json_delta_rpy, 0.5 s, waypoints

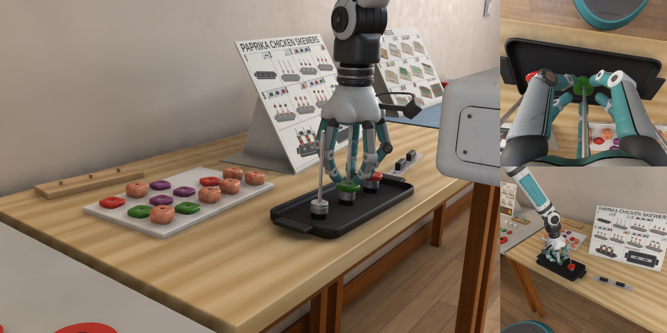R 438 -157 65, 0 0 -100, 74 67 0, 42, tips 0 -29 146, 27 -9 146, 17 24 146, -17 23 147, -27 -9 146. Base. Camera 17 628 334, 61 -74 -29, -77 -63 0

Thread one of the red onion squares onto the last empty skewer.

{"arm": {"position": {"x": -0.2, "y": -0.3, "z": 13.2}, "grip": 0.29, "thumb": {"thumb_x": 0.0, "thumb_y": -1.7, "thumb_z": 0.0}, "index": {"index_x": 2.8, "index_y": -1.0, "index_z": 0.1}, "middle": {"middle_x": 1.7, "middle_y": 1.6, "middle_z": 0.0}, "ring": {"ring_x": -1.0, "ring_y": 2.2, "ring_z": 0.1}, "little": {"little_x": -2.4, "little_y": -1.0, "little_z": 0.1}}, "base": {"forward": -0.1, "left": 0.1, "turn_left": 0.0}}
